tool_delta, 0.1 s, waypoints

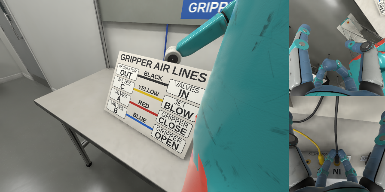R 133 360 504, 7 100 6, -24 -4 97, 92, tips 0 -95 109, 95 0 109, 0 11 125, -10 0 125. L -311 -191 57, 0 100 0, 54 0 84, 50, tips 0 32 123, 73 0 123, 0 -32 123, 17 0 79. Base. Head -57 35. Camera 411, 0 58 81, 100 0 0

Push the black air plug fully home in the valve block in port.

R497502501500500500496t500499499i500500501m500495497r504500498 L500500499500500500501t500500500m500500500r500500500 B500500500 E502500
